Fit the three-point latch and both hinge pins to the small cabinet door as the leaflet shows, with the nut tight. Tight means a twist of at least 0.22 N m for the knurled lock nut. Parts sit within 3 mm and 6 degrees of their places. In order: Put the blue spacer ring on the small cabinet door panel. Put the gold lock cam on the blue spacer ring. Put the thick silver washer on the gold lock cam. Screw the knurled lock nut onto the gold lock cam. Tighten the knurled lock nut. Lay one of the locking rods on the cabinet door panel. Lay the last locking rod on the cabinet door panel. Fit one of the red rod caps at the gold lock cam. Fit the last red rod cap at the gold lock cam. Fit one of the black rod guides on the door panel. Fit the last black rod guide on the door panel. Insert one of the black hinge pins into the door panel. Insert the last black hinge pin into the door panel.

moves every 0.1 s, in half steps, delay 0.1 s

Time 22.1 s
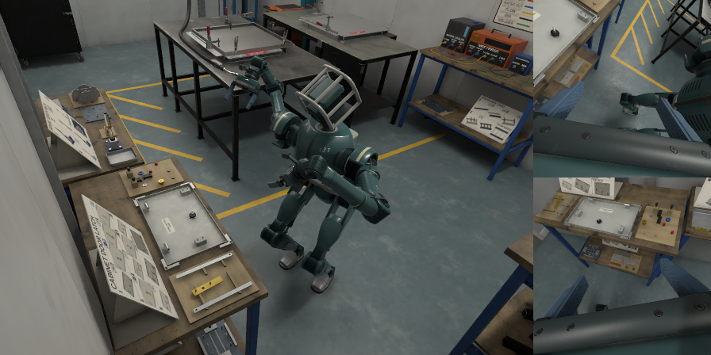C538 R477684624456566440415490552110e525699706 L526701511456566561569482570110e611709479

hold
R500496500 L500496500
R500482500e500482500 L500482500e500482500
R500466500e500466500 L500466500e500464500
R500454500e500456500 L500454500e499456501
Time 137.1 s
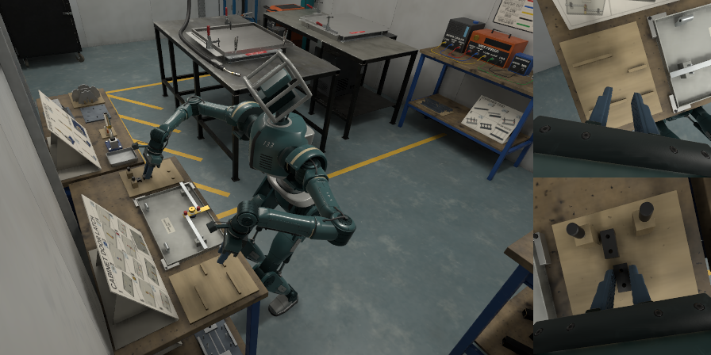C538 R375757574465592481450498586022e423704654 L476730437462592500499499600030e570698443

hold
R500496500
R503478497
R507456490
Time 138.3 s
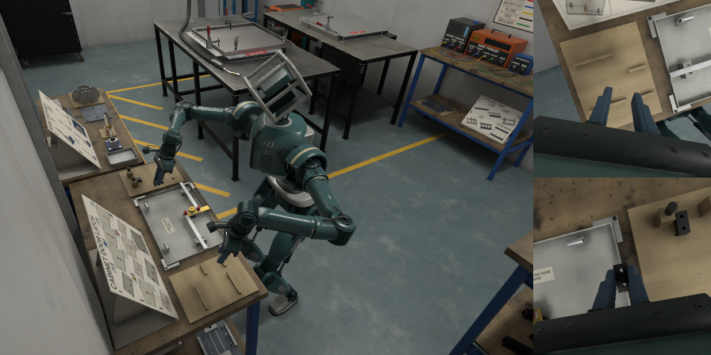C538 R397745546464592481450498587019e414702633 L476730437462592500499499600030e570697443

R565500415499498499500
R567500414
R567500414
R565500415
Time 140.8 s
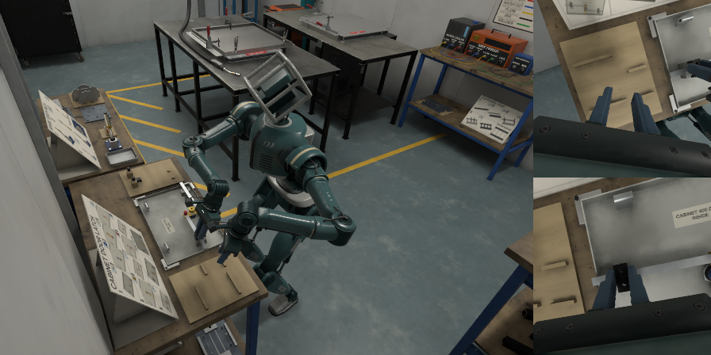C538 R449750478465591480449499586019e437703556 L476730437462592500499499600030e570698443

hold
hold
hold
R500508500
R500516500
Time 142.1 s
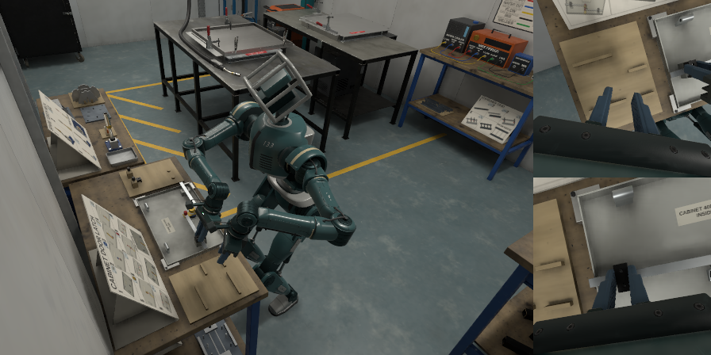C538 R449753478464591480449499586019e437704556 L476730437462593500499499600030e570698443

hold
hold
R500494500500500500537
hold
R501498501
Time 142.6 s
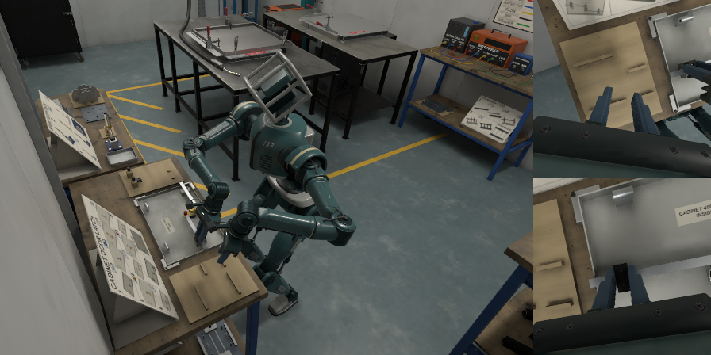C538 R449753478464591480449499586020e437704556 L476730437462592500499499600030e570698443

hold
hold
hold
R500498500
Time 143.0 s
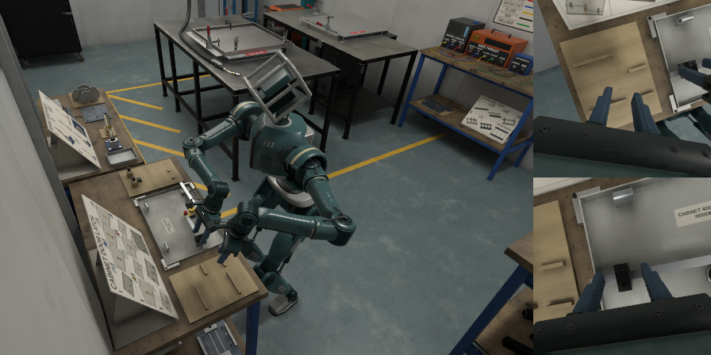C538 R449752478464591480449499586056e437704556 L476730437462592500499499600030e570698443

R499480504
R493462510503496500500
R474456531508484500500
R452460551514474497500
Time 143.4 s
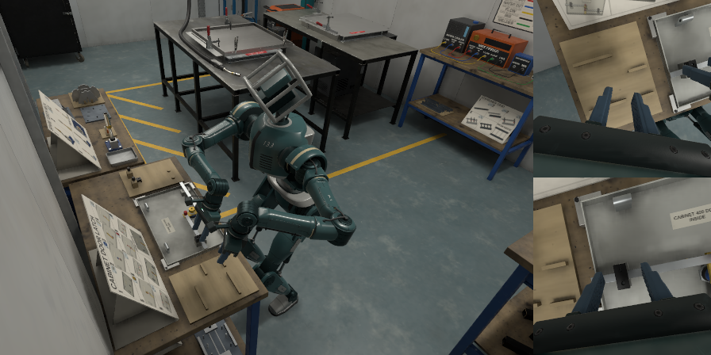C538 R449748479464591480448498585056e436702557 L476730437462592500499499600030e570698443

R436472567516468496500
R434488572516466499500
R434496572516468499500
R434498572516468496500
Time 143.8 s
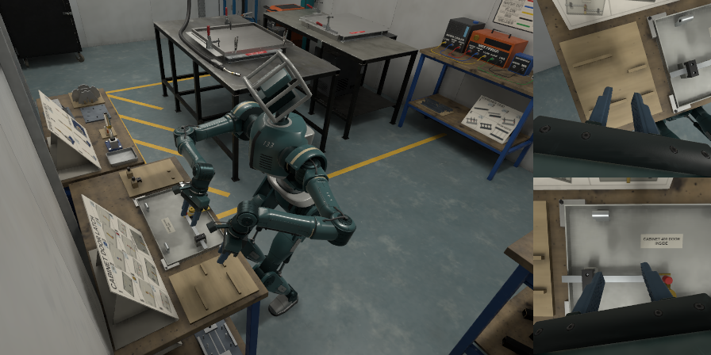C538 R436742492470594483430490571056e425698570 L476730437462592500499499600030e570698443

R434500572516466496500
R432500574514466497500
R432500571514468497500
R432500571513466496500
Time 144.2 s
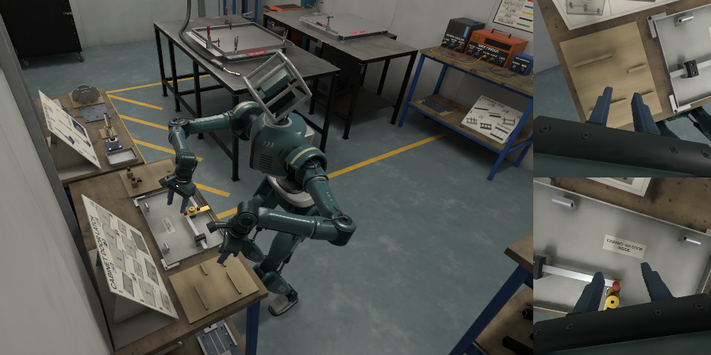C538 R422741508476596487414486549056e416698587 L476730437462592500499499600030e570698443

R434500572513466496500
R432500574513466496500
R431500572510466496500
R431500572510466496500
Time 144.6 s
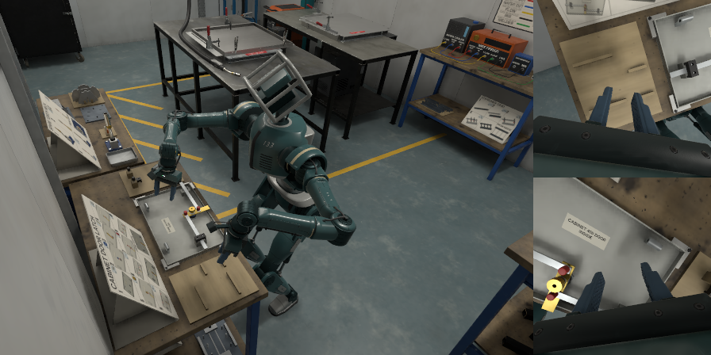C538 R407741524483598491404485524056e412698603 L476730437462592500499499600030e570698443

R434502572511466495500
R434500572511464495500
R432500571509464495500
R431500572509464495500
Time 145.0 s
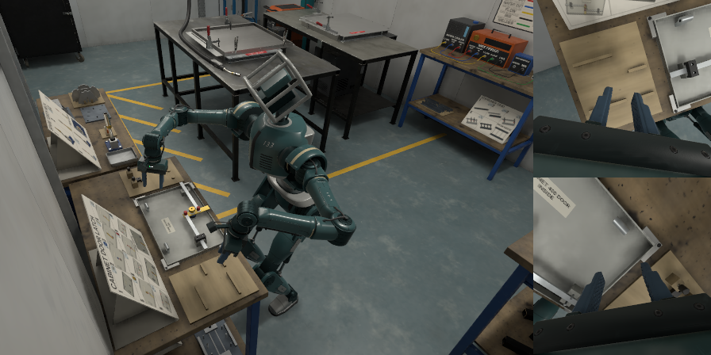C538 R392741540489599495401489497056e412698616 L476730437462592500499499600030e570698443

R432502574509466495500
R432504571507466493500
R434508569507464493500
R438516565506466494500
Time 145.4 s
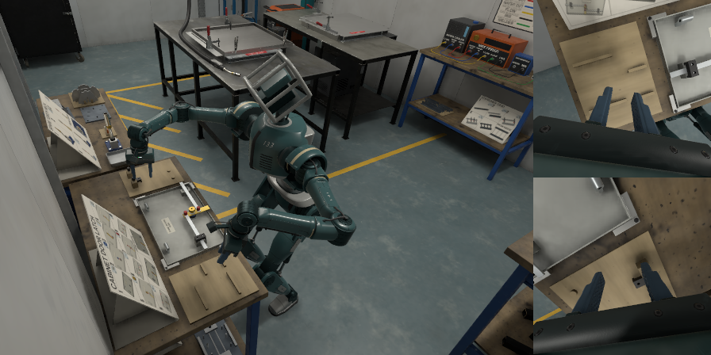C538 R377742556496600498404495471056e412698623 L476730437462592500499499600030e570698443

R457526547504474496500
R477530525503482497500
R490520510501490499500
hold
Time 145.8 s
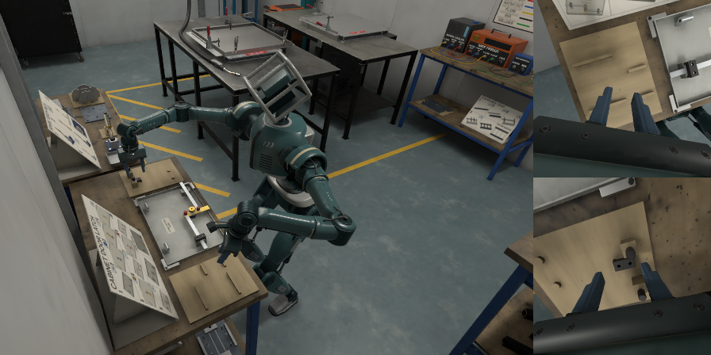C538 R368746566500600501411500454056e412699625 L476730437462592500499499600030e570698443

hold
hold
R501512499
R499524499
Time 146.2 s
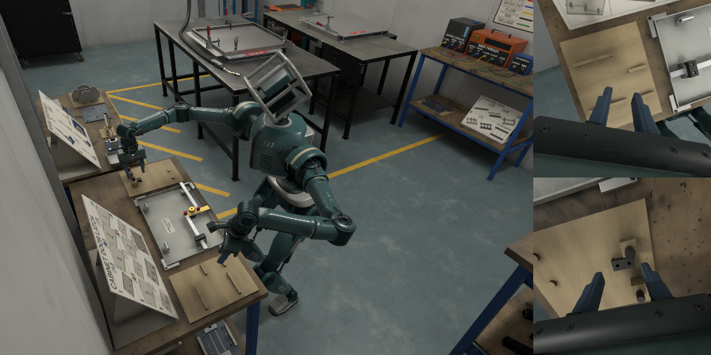C538 R367748567500600501413501451056e412699625 L476730437462592500499499600030e570698443

R497536500
R499540499
R500536500
R500524500
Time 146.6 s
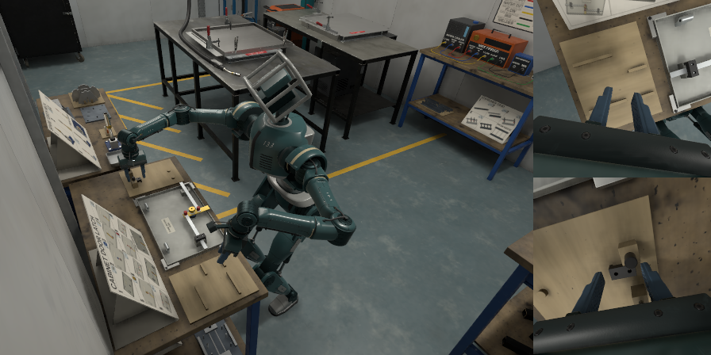C538 R367756566500600501413501451056e412702625 L476730437462592500499499600030e570698443

R500514500
hold
hold
hold
R500498500500502500460
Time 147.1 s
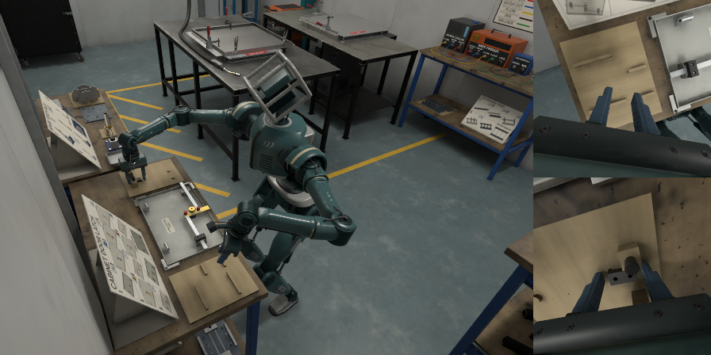C538 R367758566500600501413501451056e413704625 L476730437462592500499499600030e570698443

R500498500500502500460
R500500500500500500460
R500500500500500500460
hold
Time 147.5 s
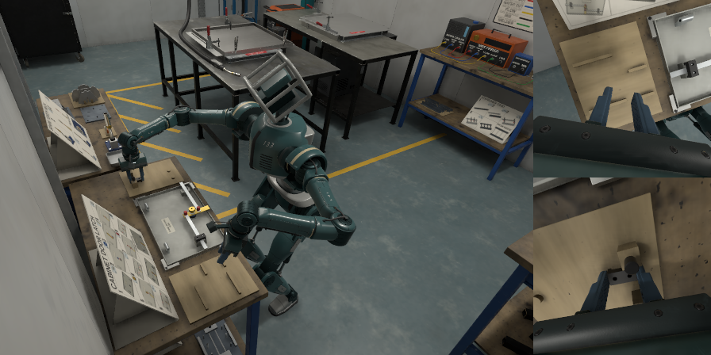C538 R367758566500600501412501452040e413704625 L476730437462592500499499600030e570698443

hold
R500488500
R500468500
R509442497500498500500
R524422491
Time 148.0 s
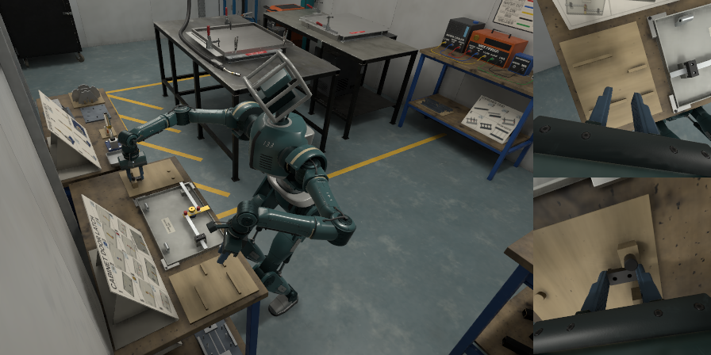C538 R367755566500600501412501452039e412702625 L476730437462592500499499600030e570698443

R547424485
R574444479
R592468475501498499500
R601488472e503492511
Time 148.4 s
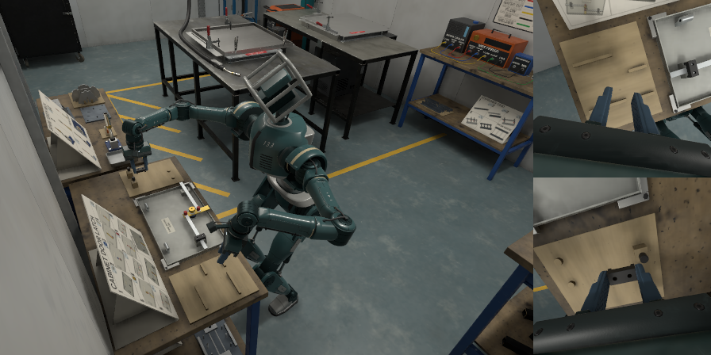C538 R375741564500600501413500451039e413697627 L476730437462592500499499600030e570698443

R602500471
R602502471
R604502472499498499500
R604504472
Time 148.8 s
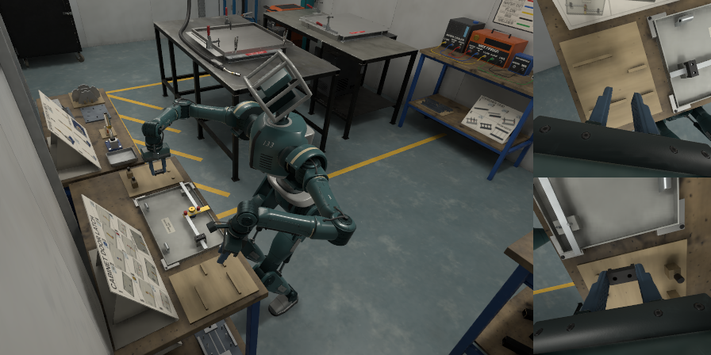C538 R399738557499600502413500450039e413696628 L476730437462592500499499600030e570697443

R601514472500498497500
R594530474
R570540480501498499500
R534544489
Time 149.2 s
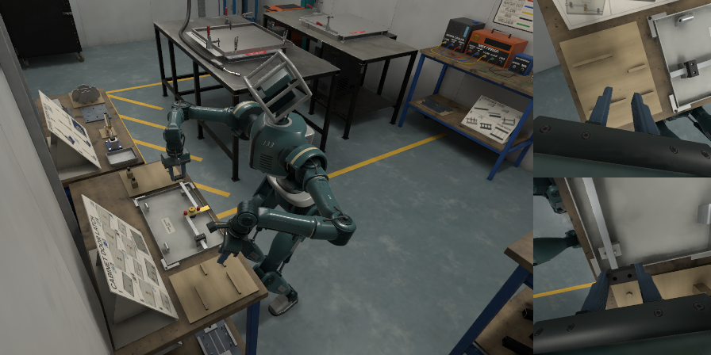C538 R420741551500600501414500449039e412698624 L476730437462593500499499600030e570697443

R510536496
R501520499
R500508500
hold
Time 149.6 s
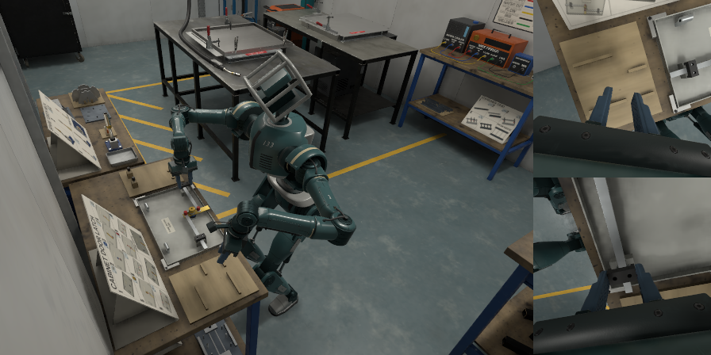C538 R425748549500600502414501449039e412701622 L476730437462592500499499600030e570697443

hold
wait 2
R499504501
R497510503499500501500
R499514501
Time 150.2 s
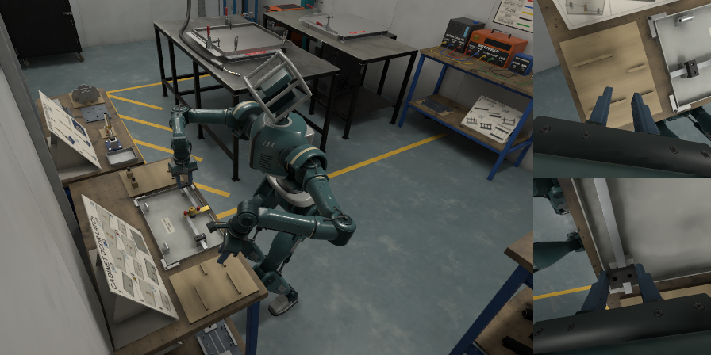C538 R425749550500600502414501449039e412702622 L476730437462592500499499600030e570697443

R500512500
R500508500
hold
hold
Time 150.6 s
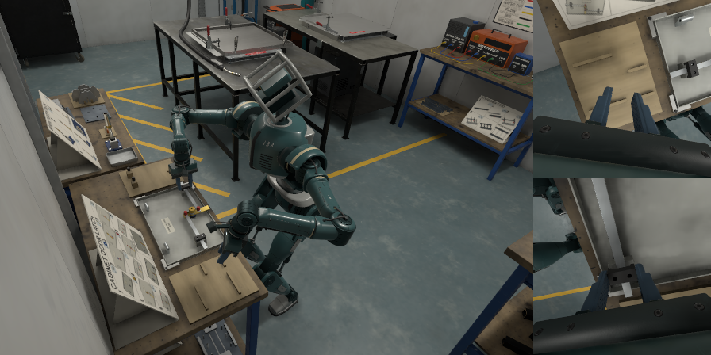C538 R425752550499600501414500449039e412703623 L476730437462592500499499600030e570697443

hold
R500508500
R501516501
R500520500
R500520500
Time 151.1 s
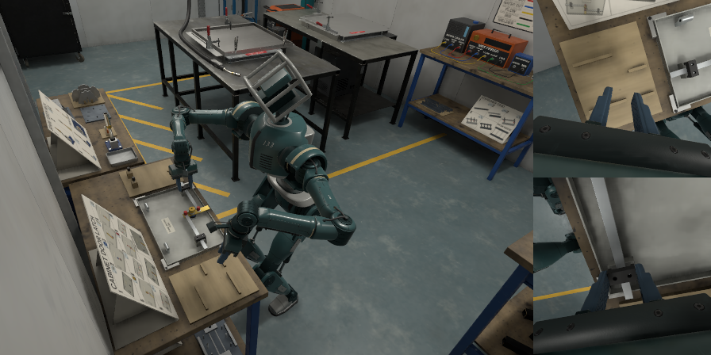C538 R425753550499600501414500449039e412704623 L476730437462592500499499600030e570697443

R500522500
R500518500
R500508500
R500496500
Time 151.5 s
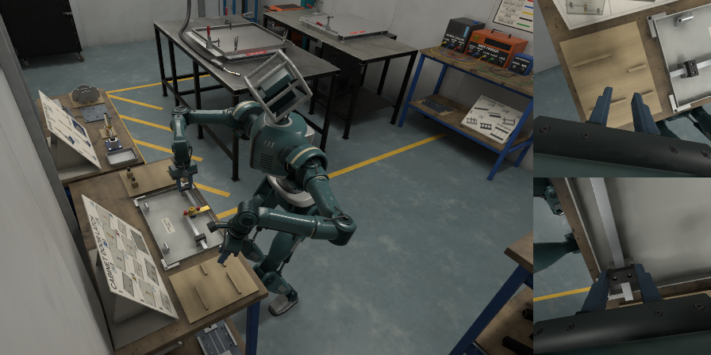C538 R425754550499600501414500449039e412704623 L476730437462592500499499600030e570697443

R500494500
hold
hold
hold
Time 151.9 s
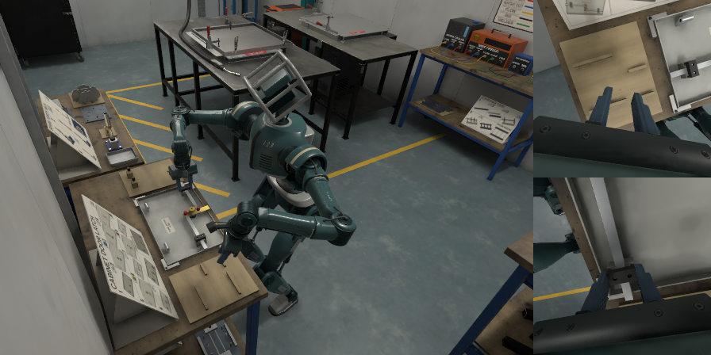C538 R425754550499600501414500449039e412704623 L476730437462593500499499600030e570698443

R500494500500500500510
R500494500500500500508
hold
hold
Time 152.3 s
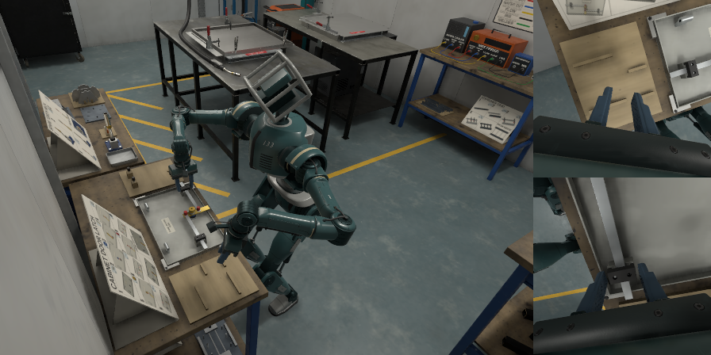C538 R425753550499600501414500449047e412703623 L476730437462592500499499600030e570697443

R499498501
R494482503497502500500
R484466504494504500500
R466462508484510501500e506484538
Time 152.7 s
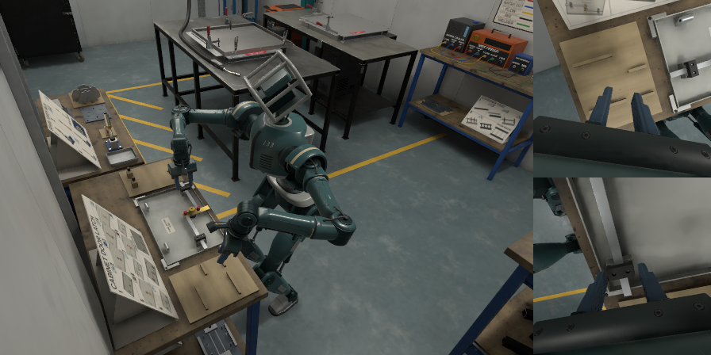C538 R423750550499600499414499449047e412703624 L476730437462592500499499600030e570697443

R449470510473516501500e513488565
R439478512469520499500
R436484512469520499500
R433486511468520498500
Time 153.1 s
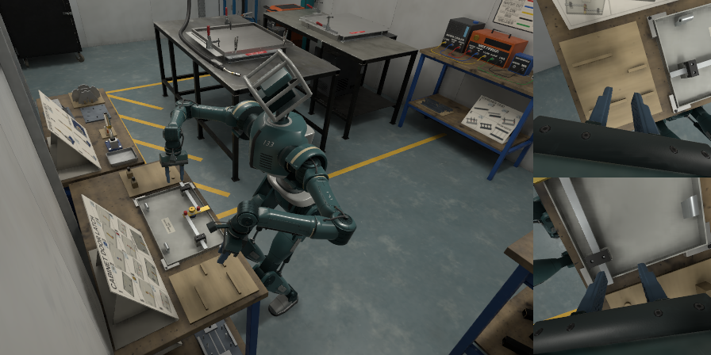C538 R412744552498598481408491462047e415701635 L476730437462592500499499600030e570697443

R433490514466520497500
R433492514468520495500
R433492511468520495500
R433492511466518494500
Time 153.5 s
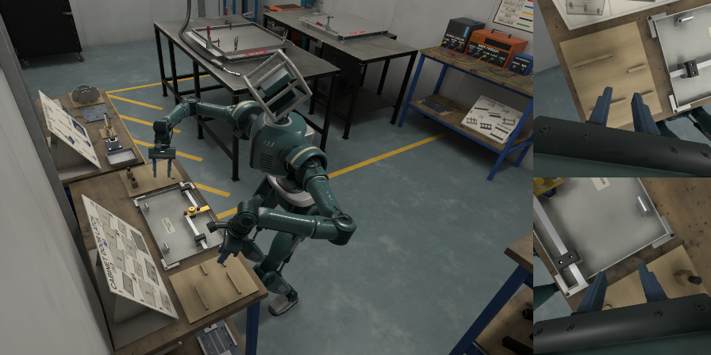C538 R398742555496591458403486479047e420702649 L476730437462592500499499600030e570697443

R435492513468518492500
R435492513466518491500
R432492513468516489500
R432490513468516489500
